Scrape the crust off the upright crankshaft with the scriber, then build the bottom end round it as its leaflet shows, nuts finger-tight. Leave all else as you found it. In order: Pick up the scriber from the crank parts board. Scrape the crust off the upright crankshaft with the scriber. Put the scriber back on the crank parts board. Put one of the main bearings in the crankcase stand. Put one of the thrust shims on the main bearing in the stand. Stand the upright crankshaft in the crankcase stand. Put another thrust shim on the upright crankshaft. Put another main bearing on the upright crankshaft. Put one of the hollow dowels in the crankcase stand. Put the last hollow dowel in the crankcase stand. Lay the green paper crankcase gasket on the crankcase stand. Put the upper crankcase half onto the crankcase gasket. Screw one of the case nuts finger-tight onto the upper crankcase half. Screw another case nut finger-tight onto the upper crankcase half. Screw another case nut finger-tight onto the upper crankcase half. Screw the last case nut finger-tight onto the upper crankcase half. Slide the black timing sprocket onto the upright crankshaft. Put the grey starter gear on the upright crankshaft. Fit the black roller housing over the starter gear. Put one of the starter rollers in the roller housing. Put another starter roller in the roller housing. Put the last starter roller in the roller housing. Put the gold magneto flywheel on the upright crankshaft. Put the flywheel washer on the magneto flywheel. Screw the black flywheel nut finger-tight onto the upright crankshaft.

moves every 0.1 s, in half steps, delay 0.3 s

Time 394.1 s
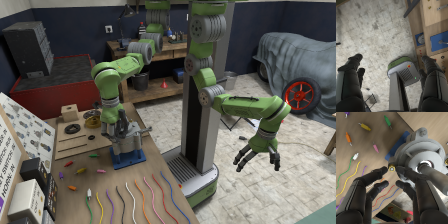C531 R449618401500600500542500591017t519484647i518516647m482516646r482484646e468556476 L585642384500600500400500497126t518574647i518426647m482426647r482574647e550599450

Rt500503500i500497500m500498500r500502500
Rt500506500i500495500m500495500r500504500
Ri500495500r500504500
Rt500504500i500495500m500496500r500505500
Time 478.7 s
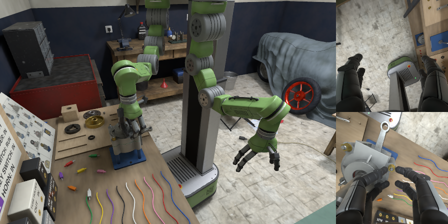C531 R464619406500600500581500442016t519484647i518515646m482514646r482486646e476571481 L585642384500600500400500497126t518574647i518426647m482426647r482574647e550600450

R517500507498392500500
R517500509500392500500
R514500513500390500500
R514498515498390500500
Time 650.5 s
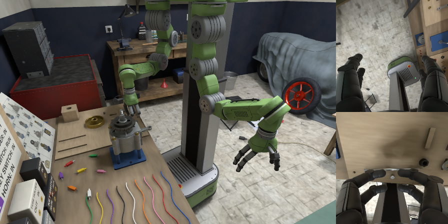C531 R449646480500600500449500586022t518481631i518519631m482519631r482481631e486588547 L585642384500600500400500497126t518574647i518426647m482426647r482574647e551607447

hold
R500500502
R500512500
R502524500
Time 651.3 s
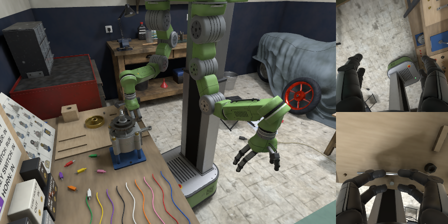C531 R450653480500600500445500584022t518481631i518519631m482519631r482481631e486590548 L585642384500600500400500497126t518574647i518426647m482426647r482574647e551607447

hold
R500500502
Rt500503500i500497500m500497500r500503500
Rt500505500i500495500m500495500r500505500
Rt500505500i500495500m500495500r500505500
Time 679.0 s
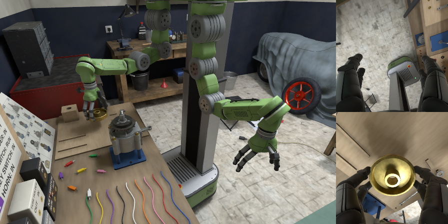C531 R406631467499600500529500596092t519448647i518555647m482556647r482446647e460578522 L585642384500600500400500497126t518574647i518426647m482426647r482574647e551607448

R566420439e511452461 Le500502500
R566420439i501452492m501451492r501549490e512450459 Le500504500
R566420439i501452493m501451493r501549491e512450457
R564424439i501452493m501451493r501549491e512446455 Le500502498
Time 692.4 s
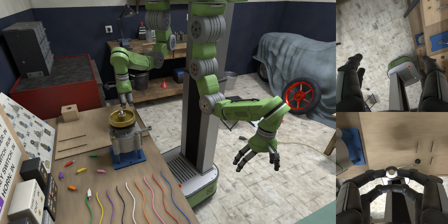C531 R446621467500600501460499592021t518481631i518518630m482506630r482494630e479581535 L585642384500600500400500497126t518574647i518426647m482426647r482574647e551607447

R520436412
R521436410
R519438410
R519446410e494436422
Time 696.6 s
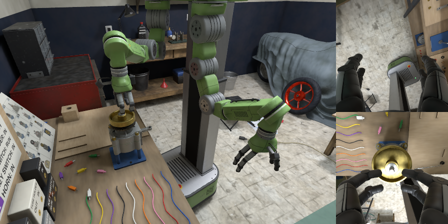C531 R456597420500600500460500592038t518473631i518527631m482527630r482473630e473556492 L585642384500600500400500497126t518574647i518426647m482426647r482574647e551607448

hold
R518492522t500503500i500497500m500498500r500502500
R533490543t500505500i500495500m500495500r500505500
R534502569t500500499i500499500m500499500r500501500
R524520592t500502498i500495498m500495498r500505498
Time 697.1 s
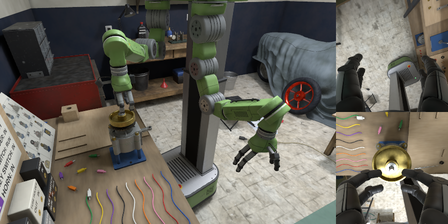C531 R457596421500600500460500592037t518474631i518527631m482526630r482473630e474555494 L585642384500600500400500497126t518574647i518426647m482426647r482574647e551607448

R510538603t500502500i500498500m500498500r500502500
R497548605t500501500i500495499m500496499r500504499e510558587
R486556601t500500501i500500501m500500501r500500501e508570581 Le500500498
R480562598t500501500i500498500m500498500r500502500
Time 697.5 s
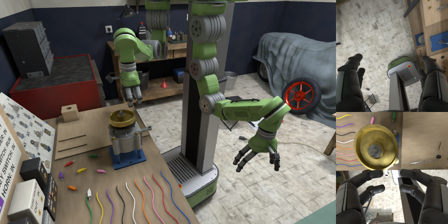C531 R462599435500600499460501592030t518476630i518522630m482522629r482477629e477559505 L585642384500600500400500497126t518574647i518426647m482426647r482574647e551607448

R476564595i500502500m500501501r500499501
R475566593i500501500
R471568592
R467570592
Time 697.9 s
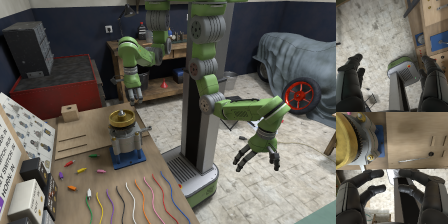C531 R459610455500600499460501592027t518478630i518520630m482520630r482479630e479573523 L585642384500600500400500497126t518574647i518426647m482426647r482574647e551607447

R464570587
R462572583
R461574580
R460574576
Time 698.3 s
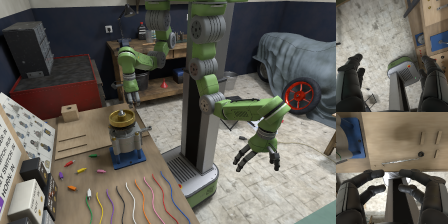C531 R452624474500600499460501592027t518478630i518521630m482521630r482478630e482582540 L585642384500600500400500497126t518574647i518426647m482426647r482574647e551607447

R459570570
R458566561
R467556547
R478542531
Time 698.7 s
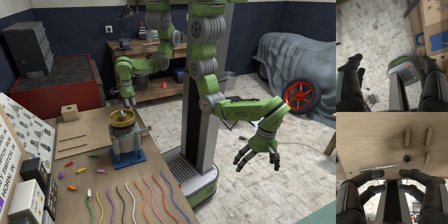C531 R444640489501600500460501592027t518478630i518521630m482521630r482478630e487589550 L585642384500600500400500497126t518574647i518426647m482426647r482574647e551607447

R489522514
hold
hold
hold
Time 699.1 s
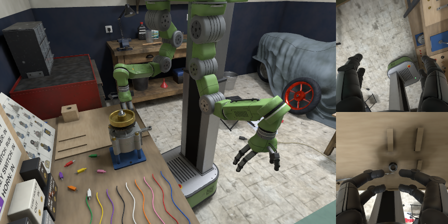C531 R438650498501600500460500592027t518478630i518521630m482521630r482478630e490593553 L585642384500600500400500497126t518574647i518426647m482426647r482574647e551607447

R502512502
R501526504
R501528504
R499520504
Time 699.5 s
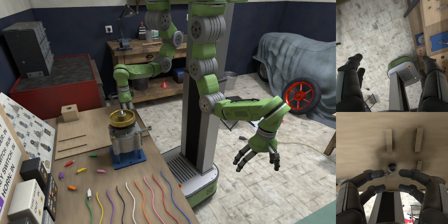C531 R437651498500600500460500592027t518478630i518521630m482521630r482478630e490594554 L585642384500600500400500497126t518574647i518426647m482426647r482574647e551607447

R500512502
hold
hold
hold
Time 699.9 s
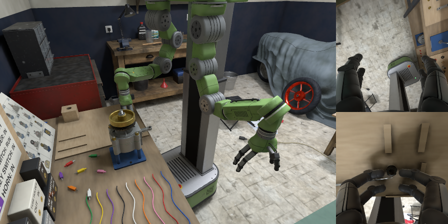C531 R438656498500600500460500592027t518478630i518521630m482521630r482478630e491595554 L585642384500600500400500497126t518574647i518426647m482426647r482574647e551607447

Rt500505500i500496500m500495500r500505500
hold
Ri500496500m500495500r500505500
Rt500503500i500496500m500495500r500505500
Ri500496500m500495500r500505500
Rt500503500i500496500m500495500r500505500
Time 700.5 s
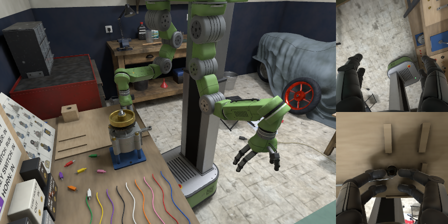C531 R438656498500600500460500592021t518482630i518519630m482518630r482482630e491595554 L585642384500600500400500497126t518574647i518426647m482426647r482574647e551607447

Rt500498500i500501500m500495500r500505500
Rm500495500r500505500
Rm500495500r500505500
Rt500499500m500495500r500505500
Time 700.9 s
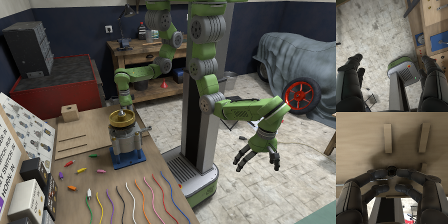C531 R438656498500600500460500592015t518485631i518516631m482512630r482487631e491595554 L585642384500600500400500497126t518574647i518426647m482426647r482574647e551607447

Rt500503499i500498499m500499499r500502499
Rt500507498i500492497m500495496r500506496
Rt500506501i500495501m500497500r500503500
Rt500502500i500499500m500498499r500502499
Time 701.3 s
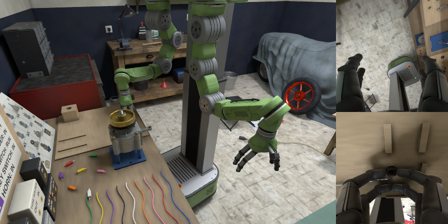C531 R438656498500600500460500592019t518482630i518517630m482507631r482493631e491595554 L585642384500600500400500497126t518574647i518426647m482426647r482574647e551607447

Rt500503498i500496497m500495497r500505497
hold
Rt500504498i500493497m500494497r500506497
hold
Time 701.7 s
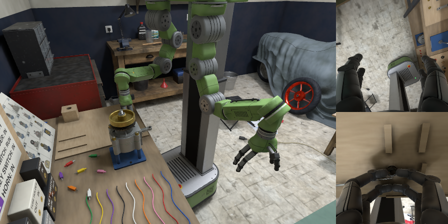C531 R438656498500600500460500592015t518485631i518516631m482506631r482494631e491595554 L585642384500600500400500497126t518574647i518426647m482426647r482574647e551607447

R500496502
R500486502
R500474502
R500464502t500505498m500493497r500507497
R502468502t500506497i500493497m500492496r500508496
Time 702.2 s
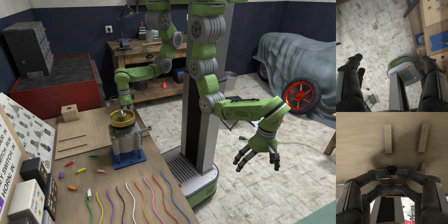C531 R438655498500600500460500592013t518486630i518515630m482506630r482494630e491595554 L585642384500600500400500497126t518574647i518426647m482426647r482574647e551607447

R500482502i500492496m500491495r500509495
Rt500507496i500490495m500490494r500510494
hold
Rt500508495i500488494m500489493r500512493
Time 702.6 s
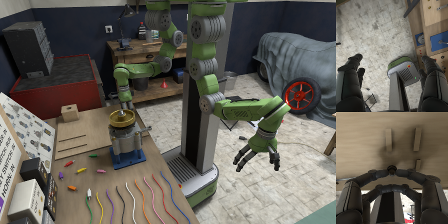C531 R438649498500600500460500592013t518486631i518515631m482506630r482494631e491593554 L585642384500600500400500497126t518574647i518426647m482426647r482574647e551607447

hold
R502498498t500509495i500487493m500487492r500513492
R509486485
R514470466
R516454446500498500500
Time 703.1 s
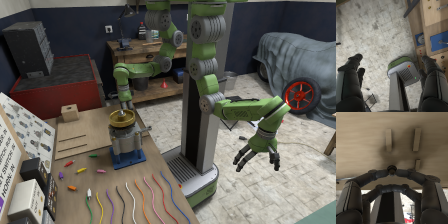C531 R438649498500600500460500592013t519486631i518515631m482506630r482495631e491593554 L585642384500600500400500497126t518574647i518426647m482426647r482574647e551607447

R517440430500492500500
R516432422500484500500
R515428419498476500500
R515428419498470500500
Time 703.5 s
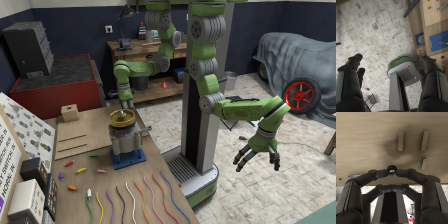C531 R441642490500600500459500591013t519486631i518515631m482506630r482495631e488592551 L585642384500600500400500497126t518574647i518426647m482426647r482574647e551607447

R515428419498466498500
R515428419500462498500
R514430421500462500500
R516432422498462500500
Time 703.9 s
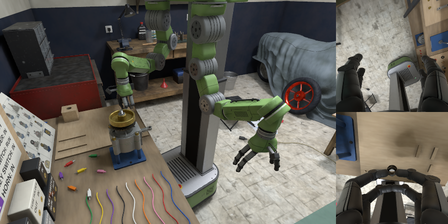C531 R444627472499600500443499582013t519486631i518515631m482506630r482495631e481585540 L585642384500600500400500497126t518574647i518426647m482426647r482574647e551607447

R514434423498462500500
R512434423498462500500
R514434421498462500500
R515434417498462500500
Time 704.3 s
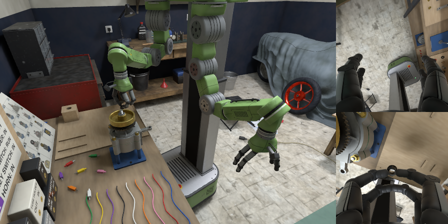C531 R447613455500600501423499564013t519486631i518515631m482506630r482495631e476574525 L585642384500600500400500497126t518574647i518426647m482426647r482574647e551607447

R516436415498464500500
R516444415496468499500
R514456423496474499500
R510484445498482502500
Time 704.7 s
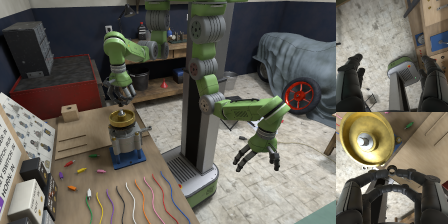C531 R450600438500600501408499540013t519486631i518515631m482506630r482495631e473561509 L585642384500600500400500497126t518574647i518426647m482426647r482574647e551607447

R507510471
R504518491496498499500
R500508500496500499500
hold
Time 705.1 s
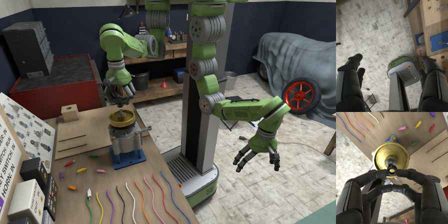C531 R453593423500600501403499524013t519486631i518515631m482506630r482495631e472551495 L585642384500600500400500497126t518574647i518426647m482426647r482574647e551607448

hold
hold
hold
R501500504
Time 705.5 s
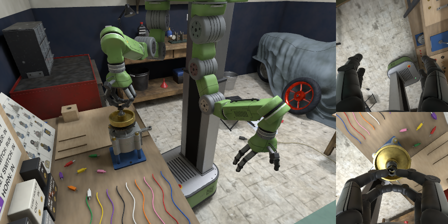C531 R453595422500600500403500524013t519486631i518515631m482506630r482495631e472553494 L585642384500600500400500497126t518574647i518426647m482426647r482574647e551607448

R501502504
R501510504
R501518504e502504502
R501520504t500510494e502506502
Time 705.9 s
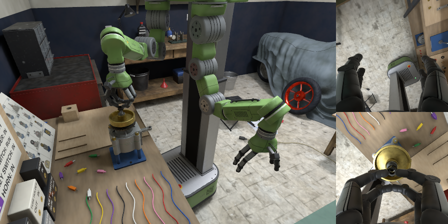C531 R453595422500600500403500524013t519486631i518515631m482506630r482495631e472554495 L585642384500600500400500497126t518574647i518426647m482426647r482574647e551607448

R502516502
R502510502
hold
hold
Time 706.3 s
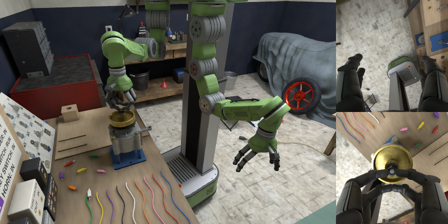C531 R453599422500600500403500524013t519486631i518515631m482506630r482495631e472555495 L585642384500600500400500497126t518574647i518426647m482426647r482574647e551607448

hold
R500506502500504500500t500508496i500489495m500489494r500511494
R502506502500514500500t500507496i500490496m500490495r500510495
R508506501502548498500t500506496i500492496m500491495r500509495
R513506498502586498500t500505497i500493497m500492496r500508496
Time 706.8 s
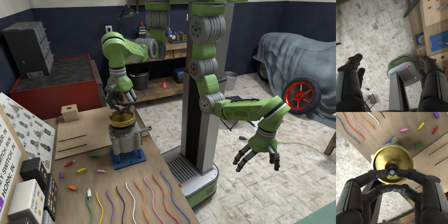C531 R453599422500600499403500524013t519487631i518516631m482506630r482495631e472556495 L585642384500600500400500497126t518574647i518426647m482426647r482574647e551607448

R514506492502608498500m500493496r500507496
R512506490500612500500i500494498e503512484
R510504490500612500500e503504484
R508504489500612498500i500493498e501504482 Le500498498
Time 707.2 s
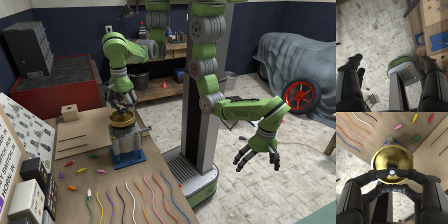C531 R454599422500600499416500554013t519487630i518516630m482506631r482495631e473558494 L585642384500600500400500497126t518574647i518426647m482426647r482574647e551607447

R504504487500612498500e499500482
R501504486500614498500
R496504487500612498500e495502481
R494504489500612500500e493506482 Le500498498
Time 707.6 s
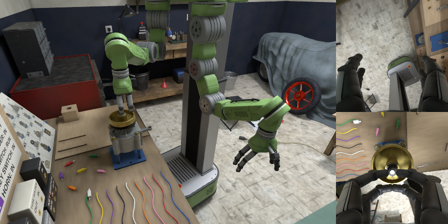C531 R456599419499600499480501598013t519487630i518516630m482506631r482494631e473559491 L585642384500600500400500497126t518574647i518426647m482426647r482574647e551607448

R492506490500612500500e493502484
R489504492500612500500
R487504496500614498500e490504488
R484504499498614500500e491506492
